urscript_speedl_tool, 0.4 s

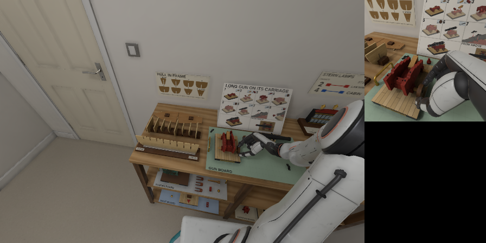R 331 698 489, -56 82 9, 13 -1 99, 17, tips 22 40 177, 21 94 178, 10 63 94, -14 60 84, -31 58 76. Base. Camera 1538, 0 70 72, 100 0 0

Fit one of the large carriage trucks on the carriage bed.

speedl(in_tool([0.020, 0.002, 0.014, 0.00, 0.00, 0.00]), a=5)
rq_move(250)
set_thumb([0.000, 0.000, 0.000])
set_index([0.000, 0.000, 0.000])
set_middle([0.000, 0.000, 0.000])
set_ring([0.000, 0.000, 0.000])
set_little([0.000, 0.000, 0.000])
set_base([0.000, 0.000, 0.000])
